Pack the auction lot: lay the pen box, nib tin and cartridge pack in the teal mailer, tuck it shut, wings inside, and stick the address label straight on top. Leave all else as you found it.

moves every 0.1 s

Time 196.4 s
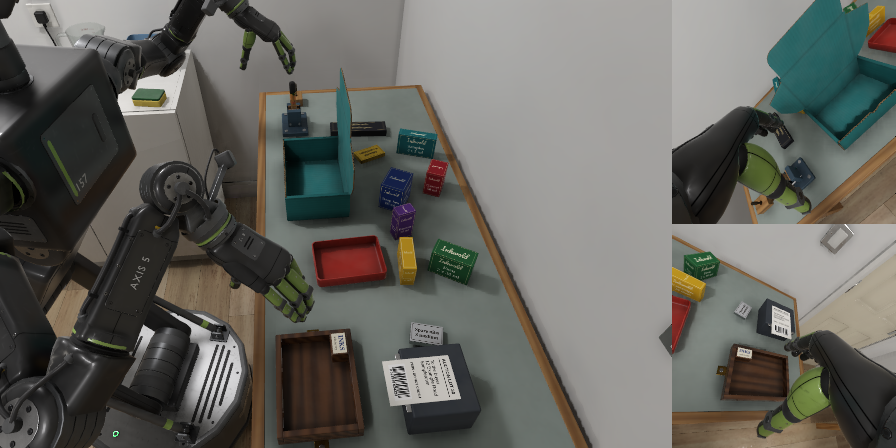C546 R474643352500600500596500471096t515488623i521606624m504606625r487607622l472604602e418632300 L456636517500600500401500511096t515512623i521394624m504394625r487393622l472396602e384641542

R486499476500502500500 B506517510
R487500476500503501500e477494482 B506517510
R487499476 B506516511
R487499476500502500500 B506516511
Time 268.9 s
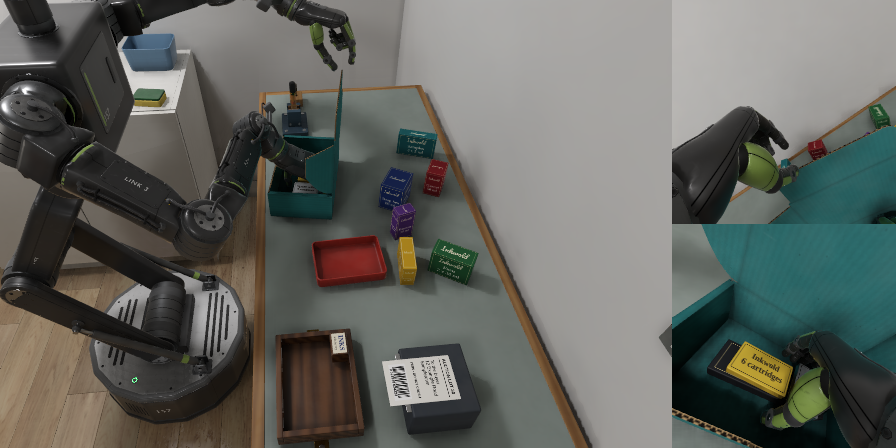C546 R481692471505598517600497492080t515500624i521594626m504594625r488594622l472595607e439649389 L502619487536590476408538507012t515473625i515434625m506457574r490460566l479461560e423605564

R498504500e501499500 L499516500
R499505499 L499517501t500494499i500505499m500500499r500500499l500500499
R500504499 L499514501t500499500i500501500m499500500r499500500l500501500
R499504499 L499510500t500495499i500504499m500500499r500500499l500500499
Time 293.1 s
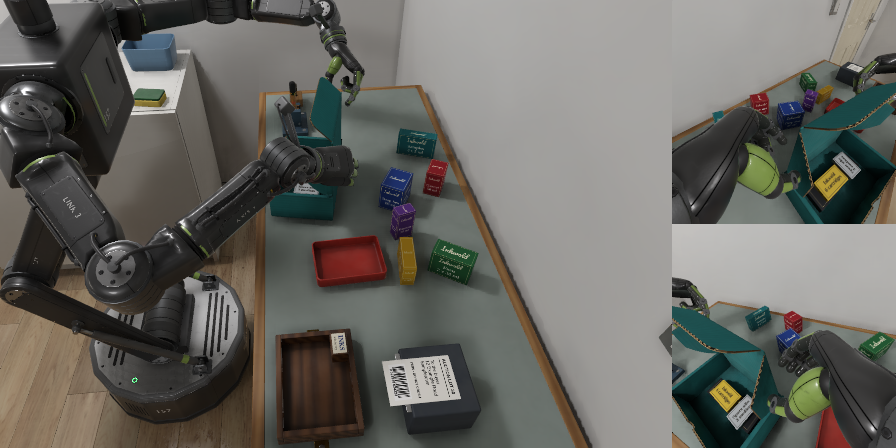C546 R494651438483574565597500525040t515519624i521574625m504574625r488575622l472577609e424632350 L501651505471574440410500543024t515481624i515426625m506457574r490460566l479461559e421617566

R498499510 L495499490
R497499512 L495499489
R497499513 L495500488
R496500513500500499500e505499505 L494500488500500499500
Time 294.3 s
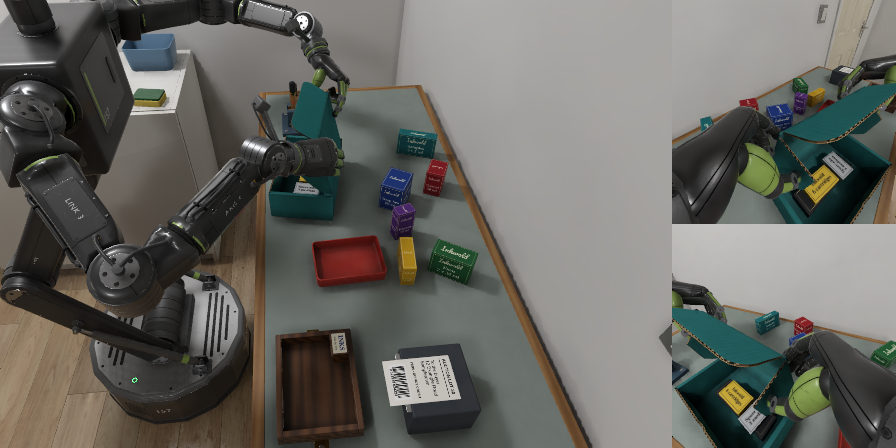C546 R487655448493577564596488525041t515519625i521575625m504574625r488575622l472577609e423635350 L492655497481577439411512543025t515481624i515425625m506457574r490460566l479461559e414621572

R490506501500500495500 L490505500499500495500
R491506501499500495500 L490506501500500495500
R491506501499500496500 L491506501500500495500t500499500
R492506501500500496500t501501499i500498500 L492506500499500496500
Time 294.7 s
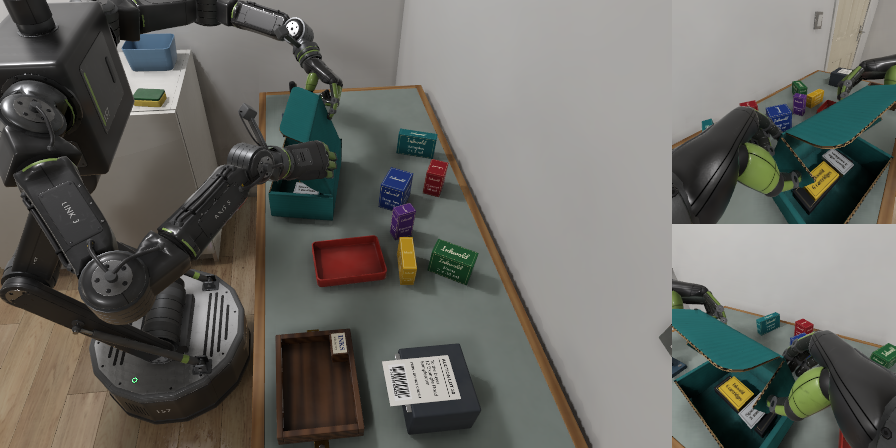C546 R484658448498577563595482525041t515519625i521575625m504574625r488575622l472577609e420637348 L489658498487578438412519543025t516481625i515425625m506457574r490460566l479461559e409623576

R494505501500500496500 L494506500499500497500
R495503501 L495504500500500498500
R497502500500500499500 L497502500500500498500
R498501500500500499500i500497500 Li500502500
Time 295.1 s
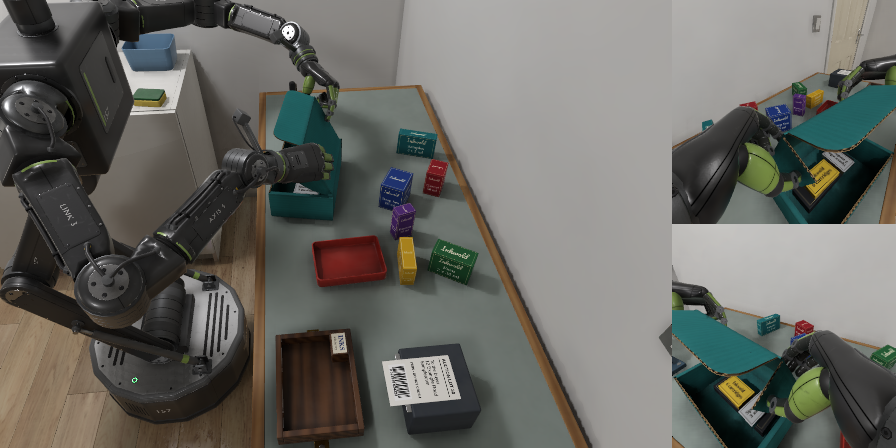C546 R483659448501577563594478525041t515519624i521575625m504574625r488575622l472577609e418638348 L488660498489578438412522543025t516481625i515425625m506457574r490460566l479461559e407625577

hold
Lt499499499i499503500
Rt500502500
hold
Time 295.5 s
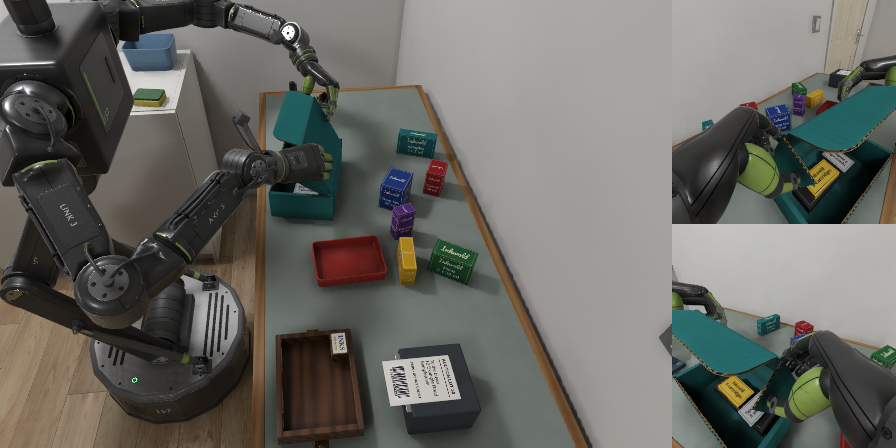C546 R483659448501577563594478525041t515519624i521575626m504574625r488575622l472577609e418638347 L488660498489578438412522543025t514481624i514425625m506457574r490460566l479461559e407625577

hold
Ri499497499
R498500500 L498500500t501499500i501503500
R497501500500500499500 L497501500500500499500
R496504500499500498500 L496504500500500498500i501504500
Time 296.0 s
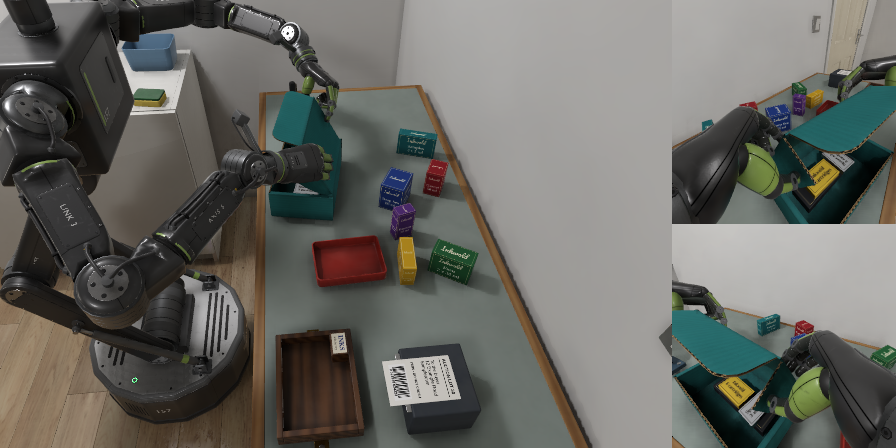C546 R482660448502577563594477525041t515519624i521575625m504574625r488575622l472577609e417638347 L487660498490578438413523543026t514481624i515425626m506457574r490460566l479461559e407625577

R494507499499500497500i500497500 L494506500500500497500t501498500
R493510499500500496500i500497500 L493508501500500496500
R492511499500500496500 L493510502500500496500
R492512499499500496500 L494511503500500496500
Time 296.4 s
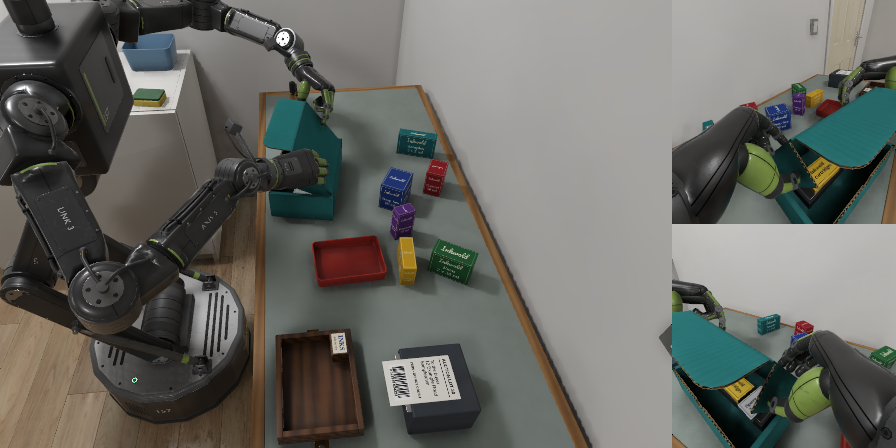C546 R480663448506578563593473525040t515519624i521574625m504575625r488575622l472577609e414641346 L485664498494578438414528543025t515481624i515426626m506457574r490460566l479461559e404627579

R493512499499500496500 L494512503499500496500t501498500
R494512498500501497500 L495511502e495505502
R495511498 L496509502500500498500i499502500
R496508499500500499500 L497506501i499501500
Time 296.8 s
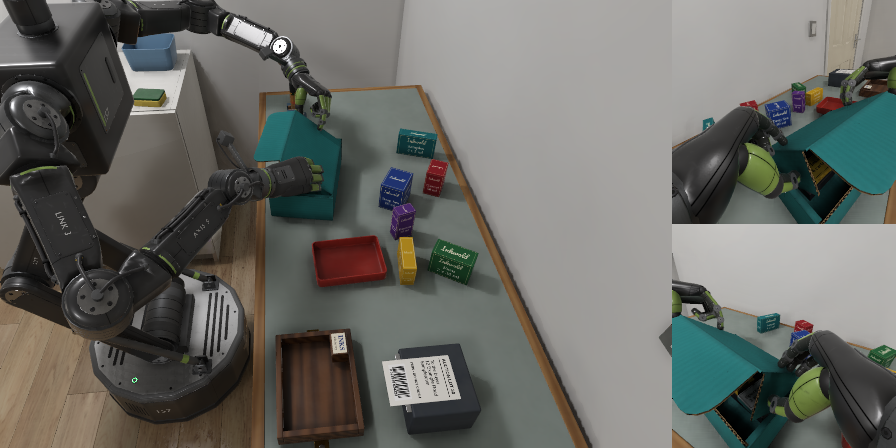C546 R478668447510578562591468525040t515520624i521572625m504577625r488575622l472577609e411644346 L484668500497578437415532543024t515481624i515427626m506457574r490460566l479461559e401630580

R498506499i500500501m499497500 L498504500
Ri500501500m499496500 L499502500t502499500
Rt501501501i500502500
Rm499495500 Li500500499
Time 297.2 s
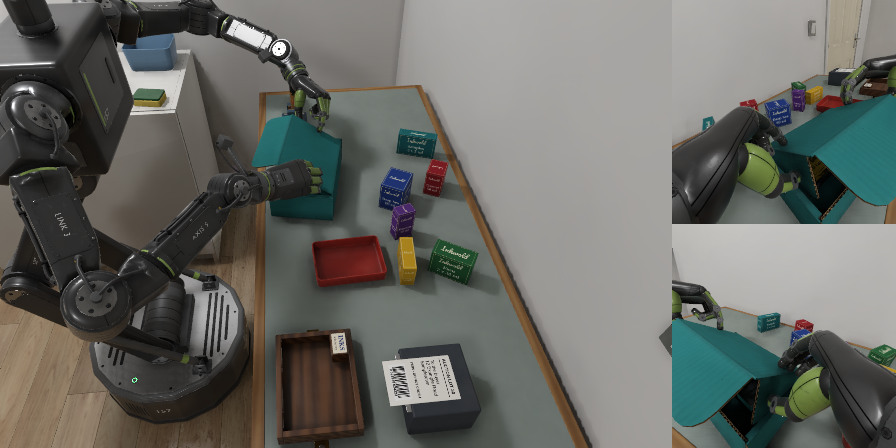C546 R478669447511577562591467525041t515519625i521573625m504576626r488575622l472577609e410645346 L483670500498578437415532543024t515481624i515427626m506457574r490460566l479461559e401631580

hold
Rm500495500
R499502500500499501500m500495499 L499497501i500499500
R499502499500498501500t502501499 L499494503
R499502499499496501500m500494499 L498487506501498501500t502501500i500497500
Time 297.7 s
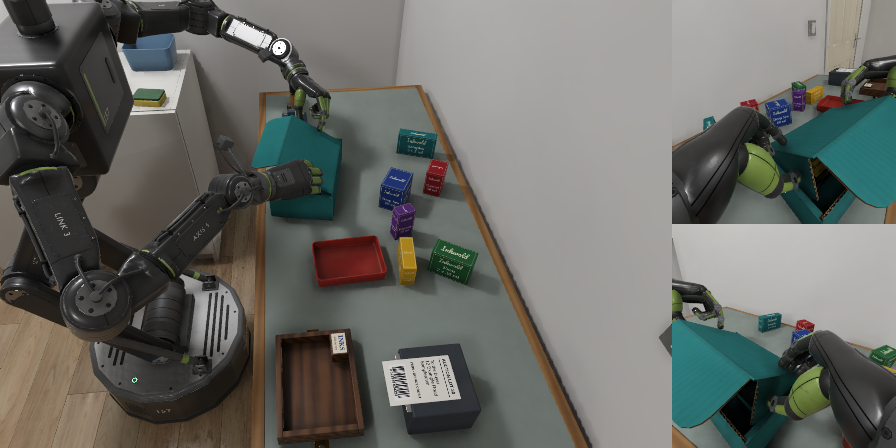C546 R478669447510577563591467527041t515519625i521574625m504576626r488575622l472577609e410644345 L483669500498578437415532543024t515481624i515426625m506457574r490460566l479461559e400631580

R500502499499494501500e507485497 L496478507504496502500t501502500
R500501498500494501500 L493470504507494504500t500504500i500496500
R500501498500496501500t499499500m499495499 L490466497509492506500t499503500
R499501498500498500500 L486470487511490507500t499504500i500497500
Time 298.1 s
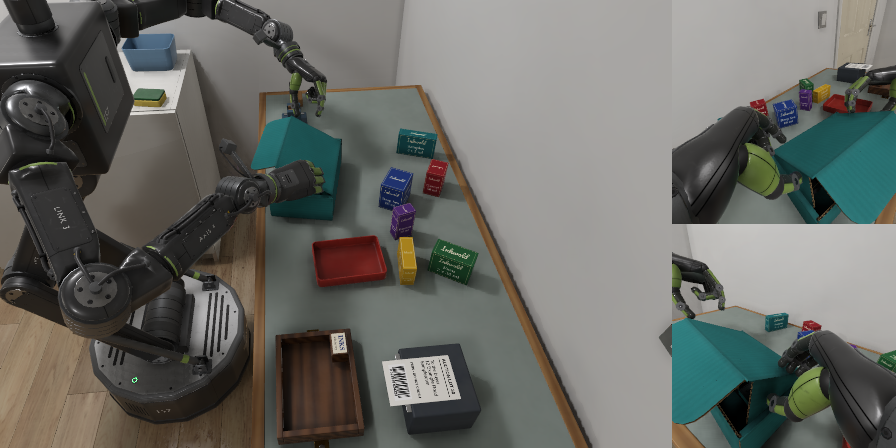C546 R478670447504578563588468534039t516520624i521574625m504574625r488575622l472577609e413639344 L481658502498583444410523538029t516484624i515422625m506457574r490460566l479461559e399617583

Rm499496499 L483481477512489507500
Rm500497499 L482490468512489507500t499503500i500498500
L482494464512489508500
L483498462512489508500i500498500
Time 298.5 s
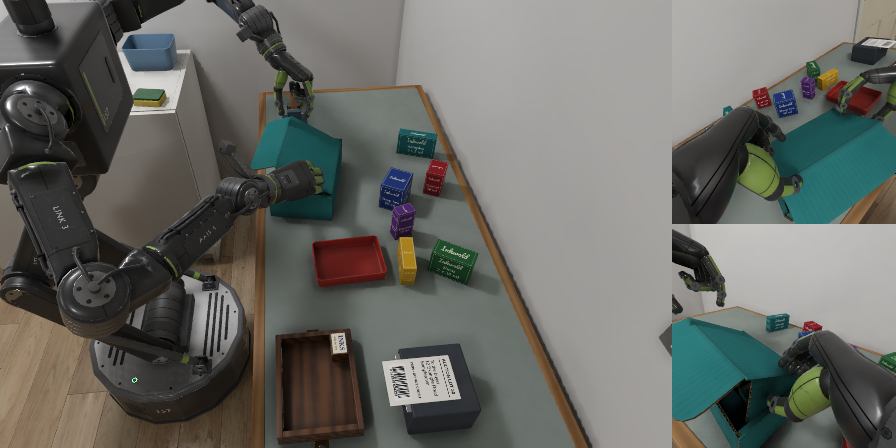C546 R478670446504577563588467534039t515520624i521574625m504574625r488575622l472577609e413638344 L473653490496592460404507525033t515487624i515420625m506457574r490460566l479461559e407605579

L485503463511489507500
L488508467510490505500
L491511476507492502500e525494472
L494513486504495499500
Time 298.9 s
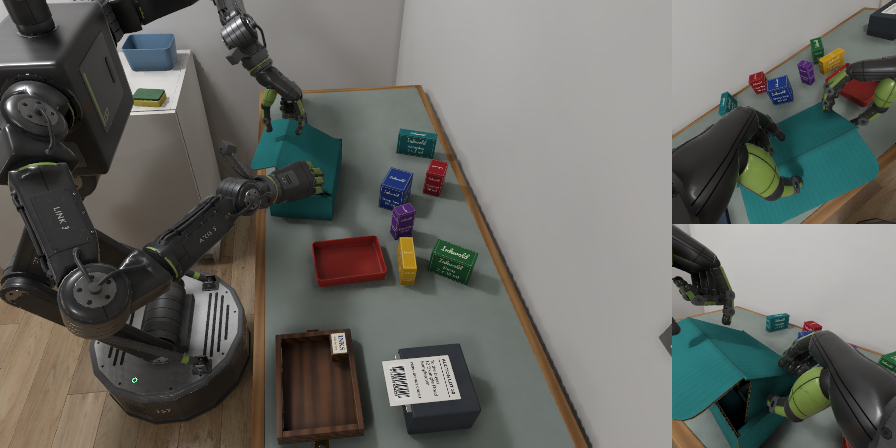C546 R478670446504577563588467534039t515520624i521574625m504574625r488575622l472577609e413638344 L468656477494596473401497511035t515487624i515419625m506457574r490460566l479461559e421601566

Rm500497499 L495512494502498497500
L496509499500500497500
Rm499498499 L498505501
L499503501500500499500
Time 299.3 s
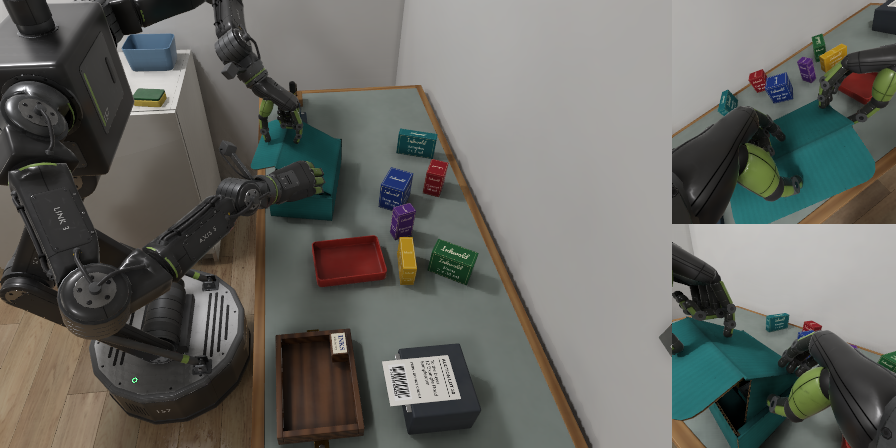C546 R478670446504578563588467534040t515520624i521574625m504574625r488575622l472577609e413638344 L467661475498597474400501510035t515487624i515419625m506457574r490460566l479461559e422604564

L498501501500500499500
Rm500498500 L498500500
hold
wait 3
L499499501t500501500
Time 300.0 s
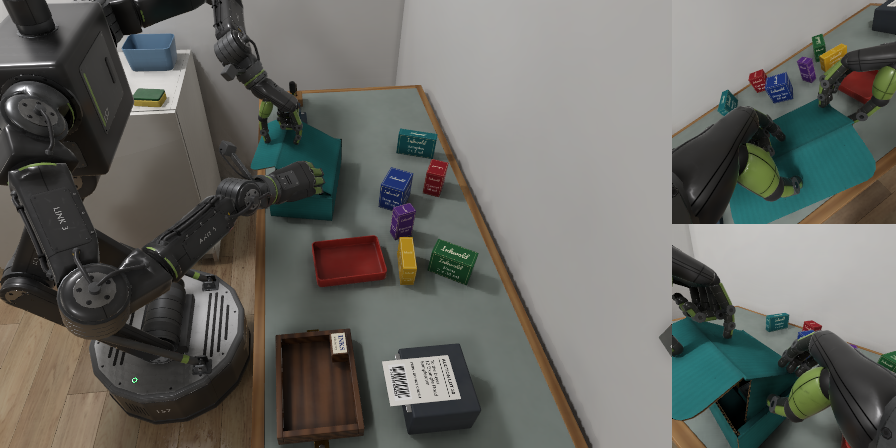C546 R478670446504578563588467534040t515520624i521574625m504574625r488575622l472577609e412638344 L467661475499597474400501510035t515487624i515419625m506457574r490460566l479461559e422604564

Rm500498500 L500500502
hold
L499499501
Lt500499500
Rt500499500i500501500m500499501r500501500l500501500
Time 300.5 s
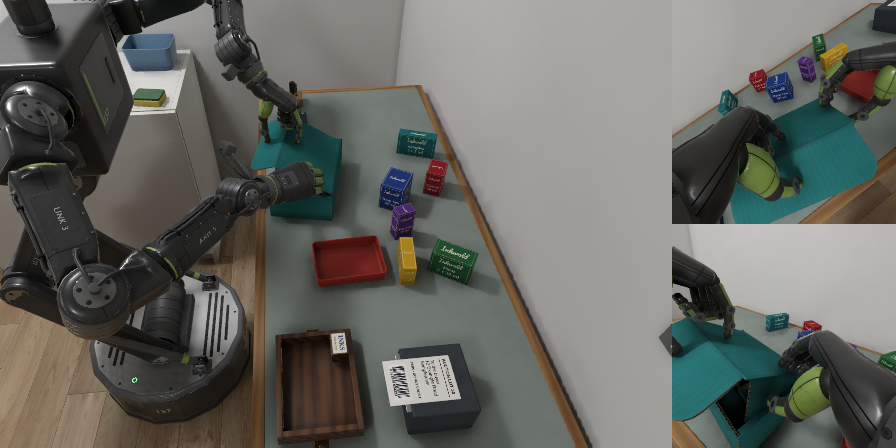C546 R478670446504578563588467534040t515520624i521574625m504574625r488575622l472577609e412638344 L467661476499597474400501510036t515488624i515419625m506457574r490460566l479461559e422604564

R501497500499499500500
R504493499498497500500t500496500i500504500m500503501r500504500l500504500
R508488499496494499500m500504500l500503500
R512485499495491497500t500496500i500504500m500505499r500504500l500503500
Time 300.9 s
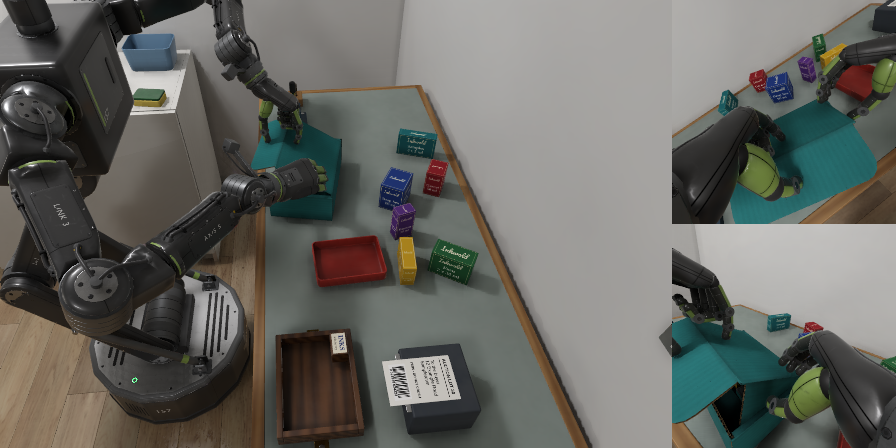C546 R480668446502580561586468540045t515517624i521577625m504576626r488578622l472580609e415634344 L467661476499597474400501510035t515488624i515419625m506457574r490460566l479461559e422604564

R515487502493488496500t500496500i500504500m500505499r500504500l500503500
R516490506492486496500t500496500m500504500l500503500
R515493509491486496500t500496500i500504500m500504500r500504500l500504500
R515494509491486495500t500496500i500504500m500504500r500504500l500504500
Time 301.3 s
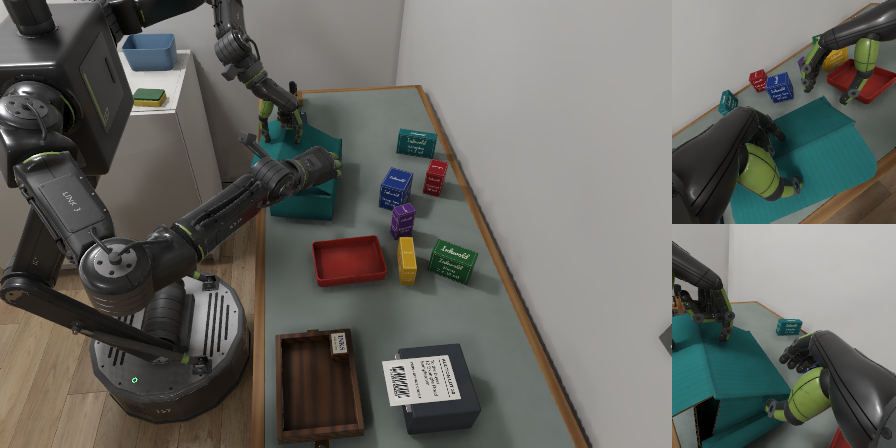C546 R487664447495586551575469559054t515512624i521581625m504581625r488582622l472584609e424629349 L467661476499597474400501509035t515488624i515419625m506457574r490460566l479461559e422604564

R515494509492485495500t500496500i500504500m500504500r500504500l501502500
R515494510492485495500t500496500i500504500m500504500r500503500l500503500
R515498513491486495500t500496500i500504500m500504500r500504500l500504500 Lt499500500
R515501517491486495500t500496500i500504500m500504500r500504500l500504499
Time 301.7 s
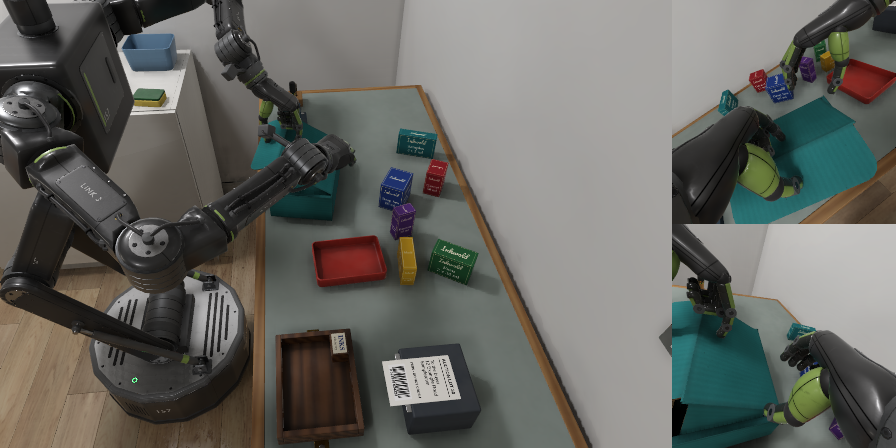C546 R494663451492592538557474578064t515508624i521586625m504586625r488586622l472589609e433629359 L467661476499597474400501509035t515488624i515419625m506457574r490460566l479461559e422604564

R514505522491485495500t500496500i500504500m500504500r500504500l500503499
R515509525491485495500t500496500i500504500m500504500r500504500l500503499e524497540
R515512526492486495500t500494500i500505500m500506500r500506500l499507497
R513513526492487495500i500504500
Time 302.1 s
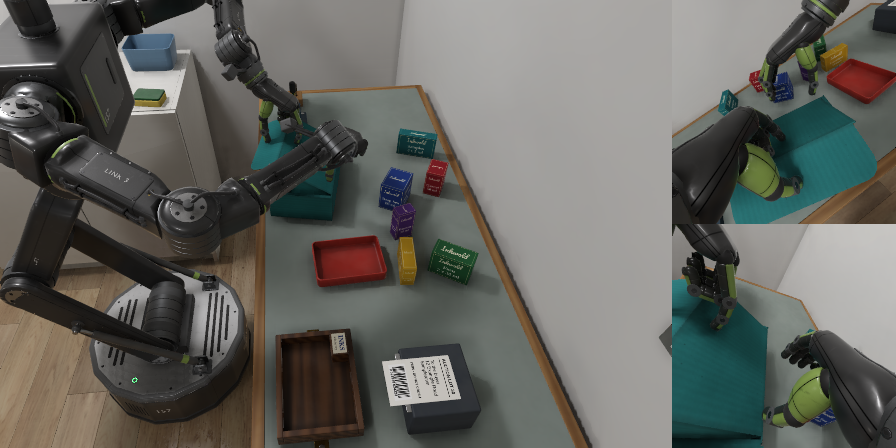C546 R501667461491597523536481591074t515503624i521592625m504592625r488592622l472592608e443628376 L467661476499597474400501509035t515488624i515419625m506457574r490460566l479461559e422604564

R511516524492488496500
R509520520493489496500
R504523514495491497500
R499525509496494497500
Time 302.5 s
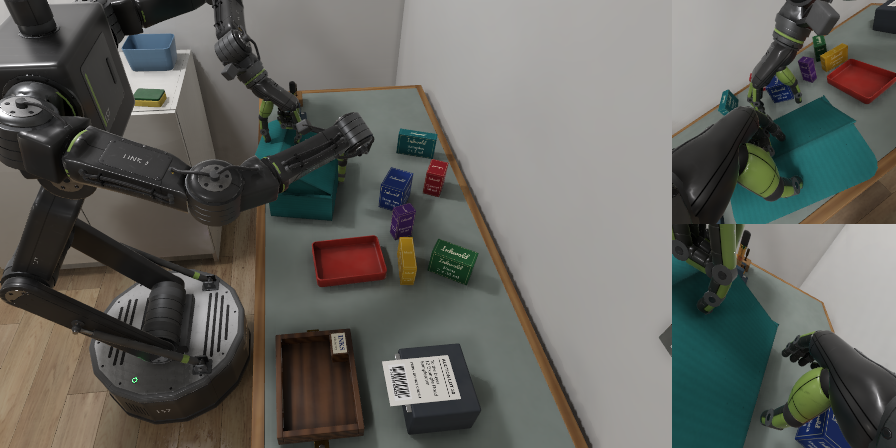C546 R505676469493599512519489598080t515500624i521594625m504594625r488595622l473592608e448629393 L467661476499597474400501509035t515488624i515419625m506457574r490460566l479461559e422604564

R496520504497497498500
R494513502499498499500
R494505501
R495502500
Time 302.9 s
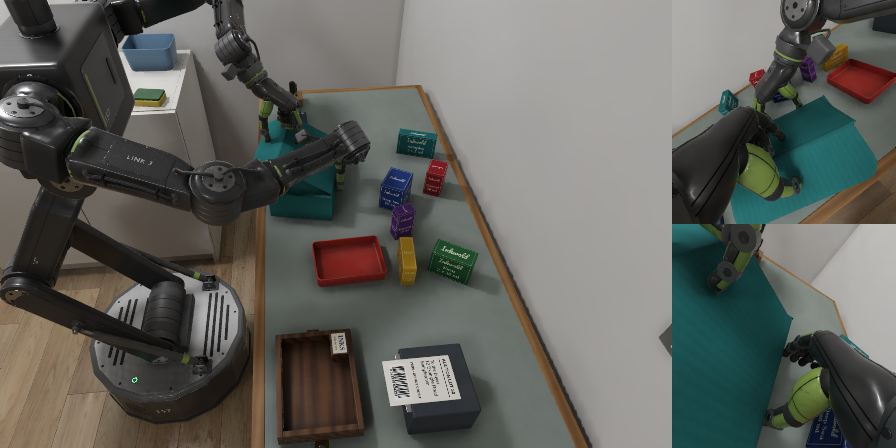C546 R503683471494599510515492598080t515499624i521594625m504594625r488595622l473592608e447632395 L467661476499597474400501510035t515488624i515419625m506457574r490460566l479461559e422604564

hold
R499500500
hold
hold
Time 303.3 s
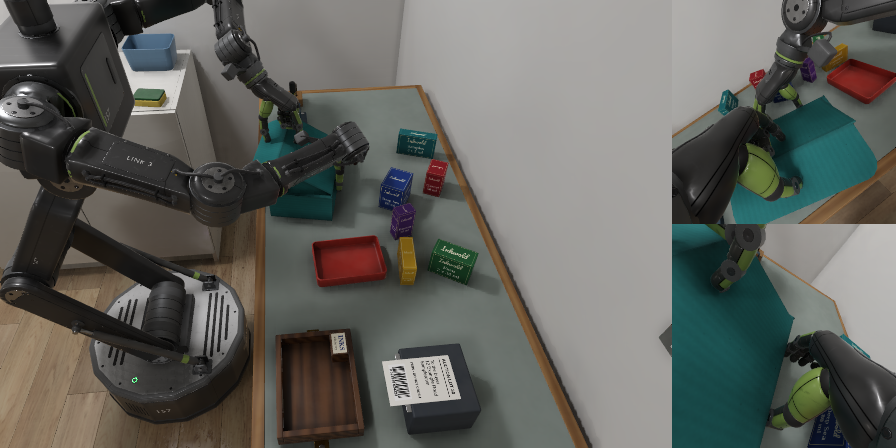C546 R503683471494599510516491598080t515499624i521594625m504594625r488595622l473592608e447633394 L467661476499597474400501510035t515488624i515419625m506457574r490460566l479461559e422604564

L499500499500500499500
L499500499500500498500
L500500499500500497500t501499500
L500501500500500495500t501499500
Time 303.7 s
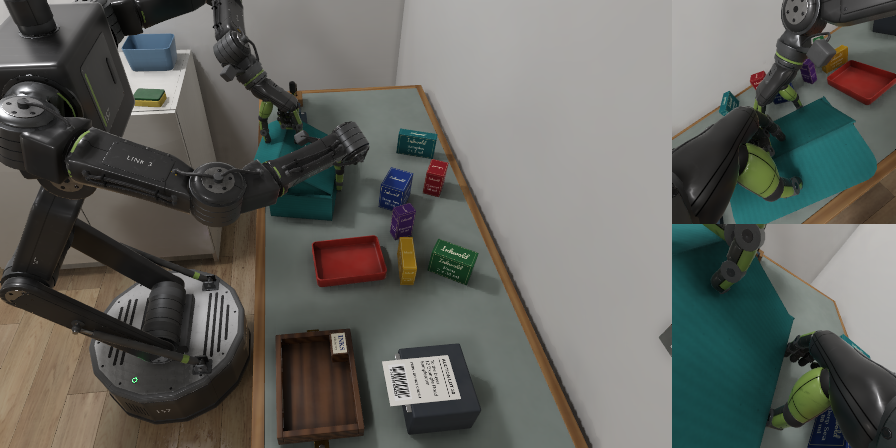C546 R503683471494599510516491598080t515499624i521594625m504594625r488595622l473592608e447633394 L468661476501597474401504510036t514488624i515419625m506457574r490460566l479461559e422605565

L500501500499500494500
L500501500499500494500
L500502500499500494500
L500502500500500494500t500498500
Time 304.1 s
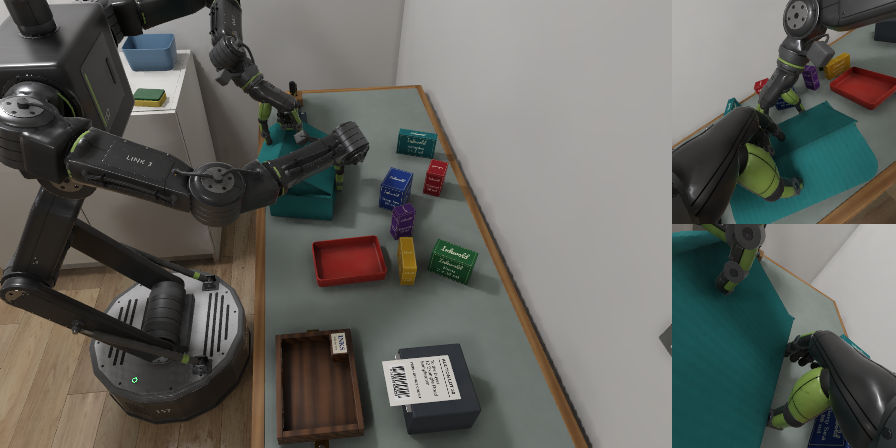C546 R503683471494599510516491598080t515499624i521594625m504594625r488595622l473592608e447633394 L468662476510596473401513510036t515489624i515419625m506457574r490460566l479461559e421608566

L501502500500500495500
L501502499499500495500
Re500500503 L501503499499500494500t499497500e500506500
L502504499500500494500
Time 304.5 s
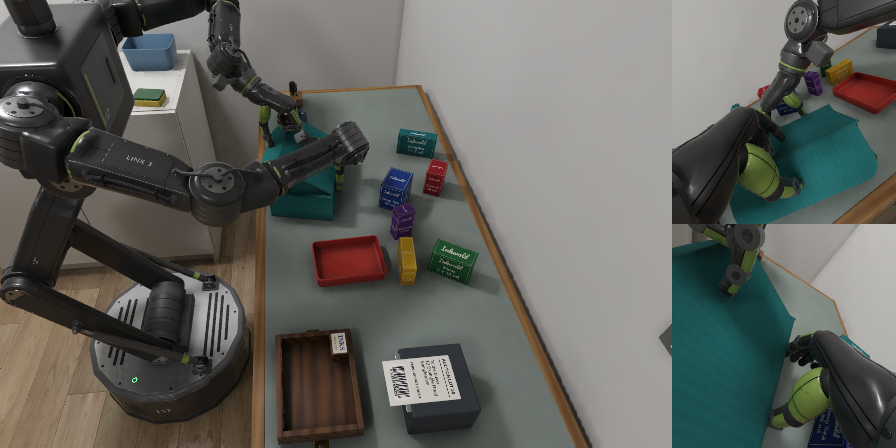C546 R503683471494599510516491598080t515499624i521594625m504594625r488595622l473592608e447633395 L469663476517595472403520509036t515489624i515419625m506457574r490460566l479461559e421610566

L504504499500500494500
L505505499499499495500
L504504499t500496500
L503502499500500498500
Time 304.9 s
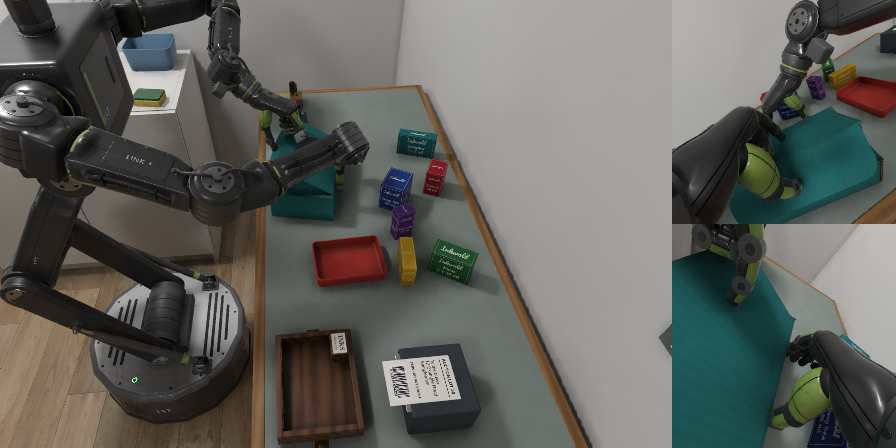C546 R503683471494599510516491598080t514500624i521594625m504594625r488595622l473592608e447633395 L471665476523593472404526509037t515490624i515419625m506457574r490460566l479461559e421613566

Lt500494500
Ri501501500
L501500500
Lt499493500
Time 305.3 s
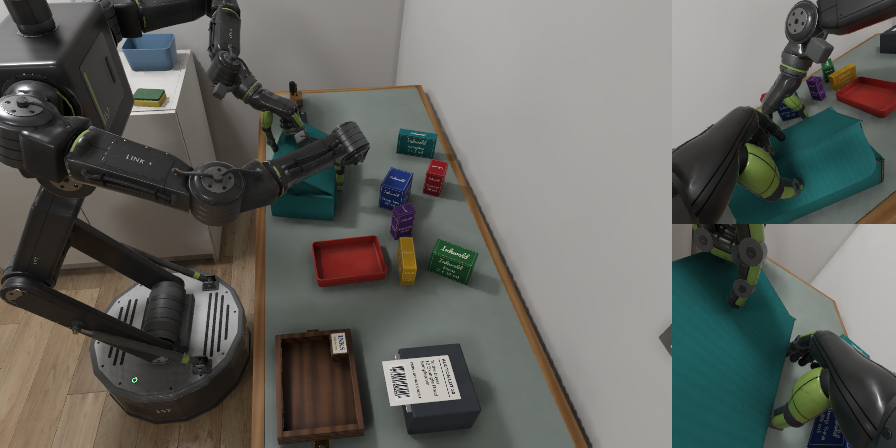C546 R503683471494599510516491598080t514500624i521594625m504594625r488595622l473592608e447633395 L471665476524593472404527509037t515490624i515419625m506457574r490460566l479461559e421614566

Rt502499500
Lt499493500
Lt499493500
hold
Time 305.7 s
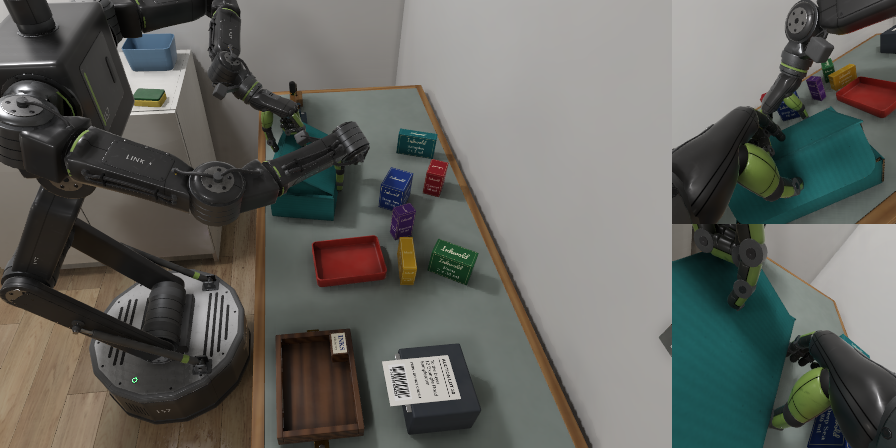C546 R503683471494599510516491598080t515499624i521594625m504594625r488595622l473592608e447633395 L471666476524593472404527509036t515489625i515419625m506457574r490460566l479461559e421614566

Lt499492499
L502499499500500500500
Ri502500500 L504500499500500502500
L505500499501500503500
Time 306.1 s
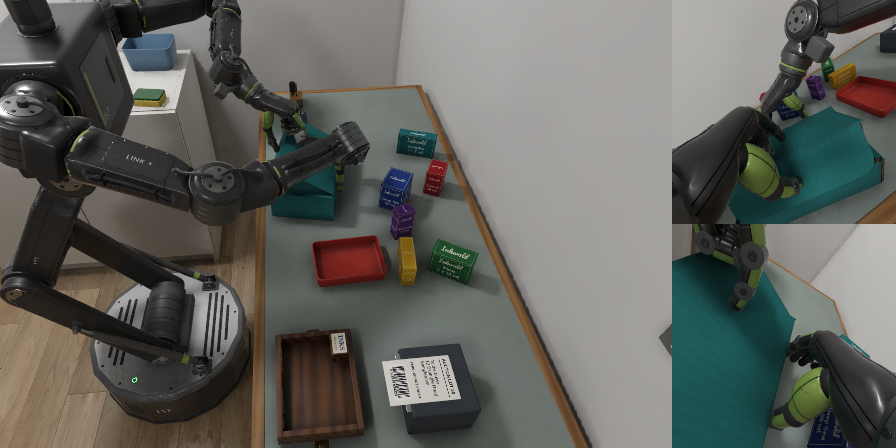C546 R503683471494599510516491598080t515499624i521594625m504594625r488595622l473592608e447632395 L472666475522593472404525509035t515488624i515419625m506457574r490460566l479461559e421613566

L506500499501500504500
L507500499501500505500
L507500499500500504500
Rt502500500i501500500 L508500499500500503500
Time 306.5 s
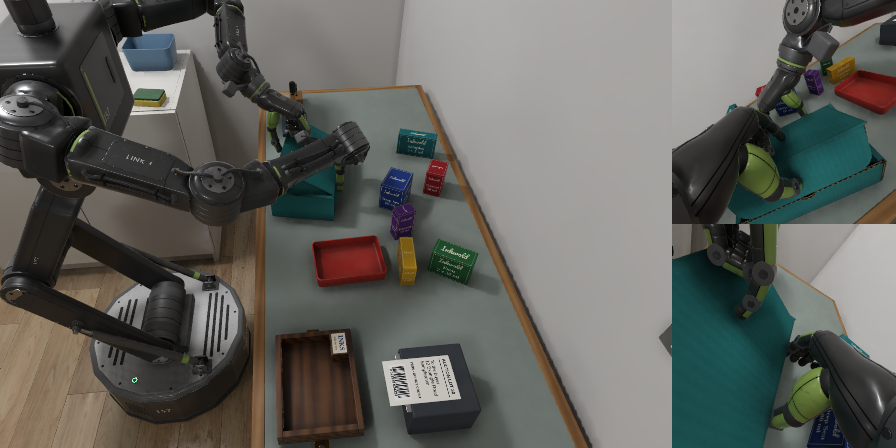C546 R504683471494599510516491598080t515499624i521594625m504594625r488595622l473592608e447632395 L474667475515595472402518510036t515488624i515419625m506457574r490460566l479461559e422611564

L507500499500500503500t500492500
L505500500
L504500500501499501500t500491500
Rt503499500 L503500500501499500500
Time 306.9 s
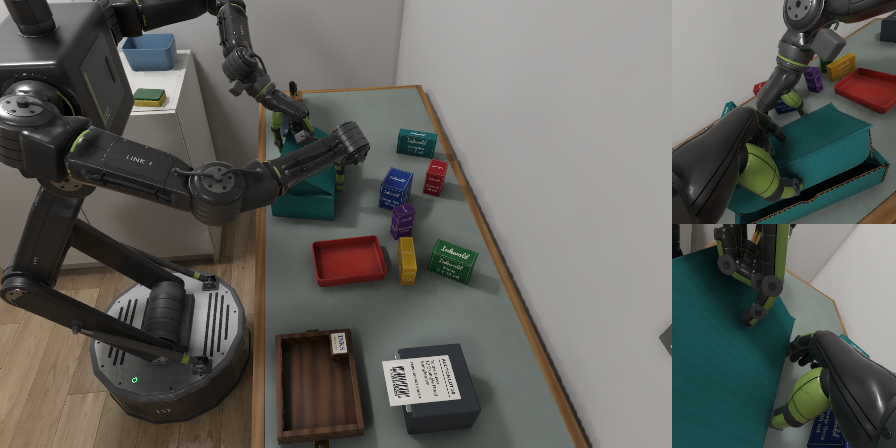C546 R504683471494599510516491598080t515499624i521594625m504594625r488595622l473592608e447632395 L476667475511596473402515510036t515489624i515419625m506457574r490460566l479461559e423610563

hold
hold
L500499500t499491500
L500499500500500499500
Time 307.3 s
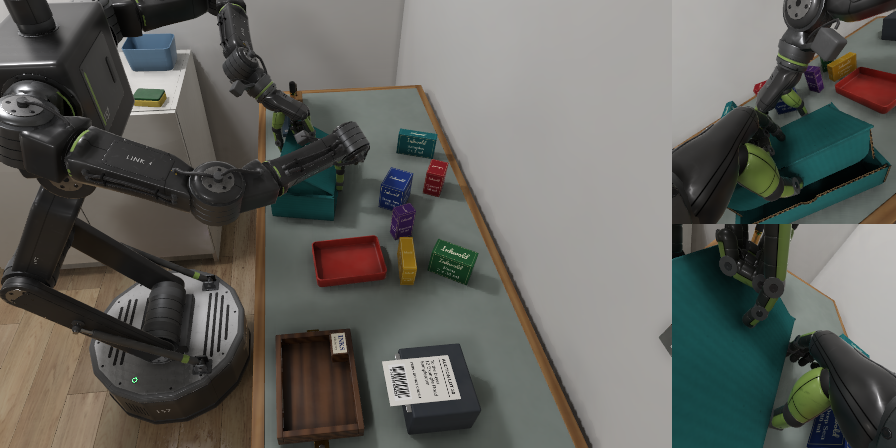C546 R504683471494599510516491598080t515499624i521594625m504594625r488595622l473592608e447632395 L476667475512596473402515510035t515488625i515419625m506457574r490460566l479461559e423610563

L500500500500500498500t499491499
L499501501500500497500
L497503501499500495500
L496504501499500494500e497507503
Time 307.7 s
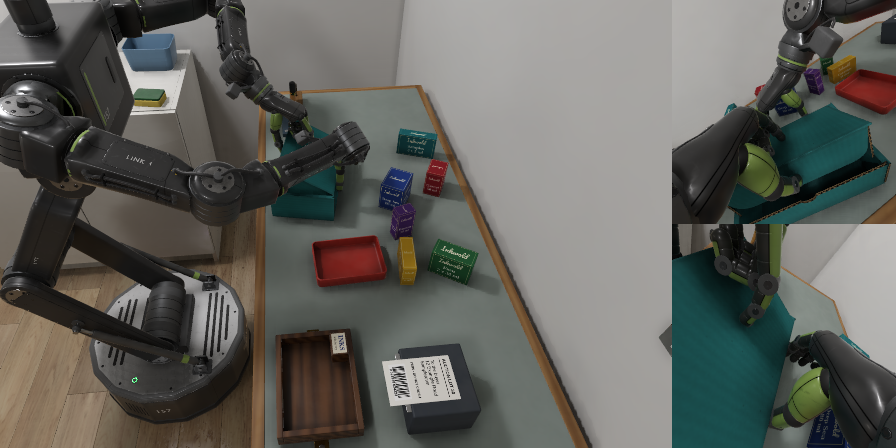C546 R504683471494599510516491598080t515499624i521594625m504594625r488595622l473592608e447632395 L475668475516595472402520510032t515485624i515419625m506457574r490460566l479461559e422612564

L496505501500500494500
L495505500500499494500t499495500
R497499500 L494507500499499494500t499496500i500501501
L494506500499500495500t499497500
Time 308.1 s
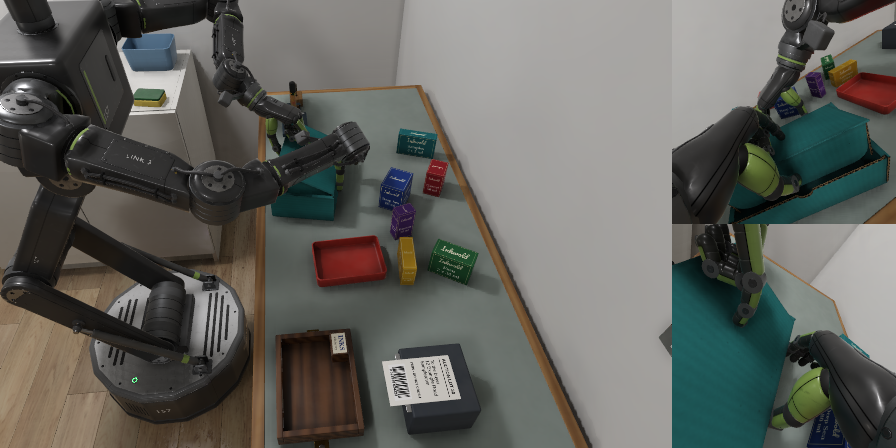C546 R504683471494599510516491598080t515499624i521594625m504594625r488595622l473592608e447632395 L473670475524593472404528509033t515484624i515417625m506457574r490460566l479461559e421616565

L494506500t499497500
L495505500500500501500t499498500i500503500
Rt502499501 L497504500501500504500i500505500
L498504500501500506500t501493500i501504500
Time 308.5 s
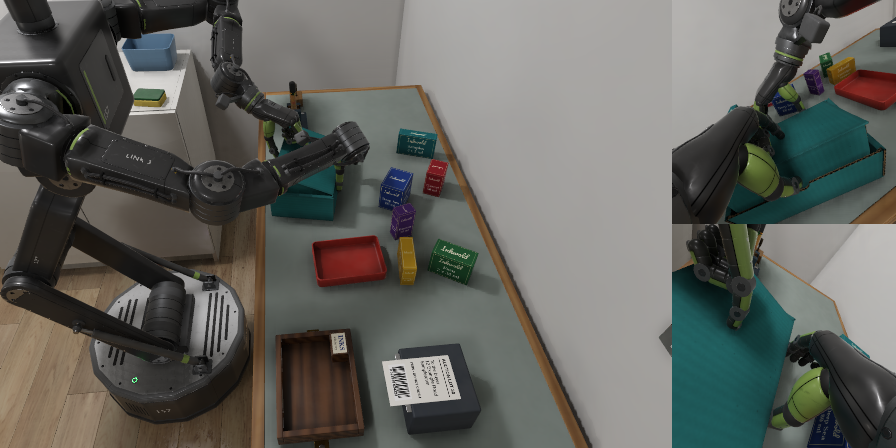C546 R503683471494599510516491598081t515498625i521594625m504594625r488595622l473592608e447632395 L472672475523593472404526510037t514487625i515415626m506457574r490460566l479461559e421618565

L498504500501500507500t501489499i501507500m500500498r500500498l500500499
Rt501500500i500499500 L498504500501500508500m500500497l500499498
Rt500508501i500495501m500498500 L498503500501500508500t501491499i500508500r500500497
Rt500517501i500491501m500495500 L498503500501500507500t501491499i500510500m500500497l500499498
